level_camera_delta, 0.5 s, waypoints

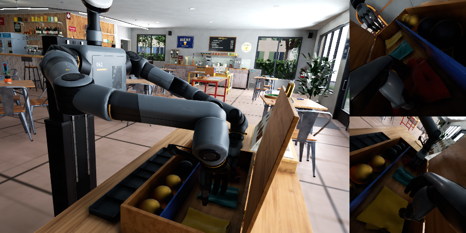R 112 357 530, 0 100 0, 42 0 91, 40, tips 17 18 123, 26 75 124, 6 75 124, -15 75 121. L 254 464 878, 0 100 -1, 39 1 92, 72, tips 17 -2 123, 28 -90 124, 6 -90 124, -16 -86 121. Base. Camera 495, 1 26 97, 100 -6 0

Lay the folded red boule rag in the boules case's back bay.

R501500499500500500499t500500500i500500500m500500501r500500500 L502502506501501500513t500502501i502490499m500488500r500492500 B500500499
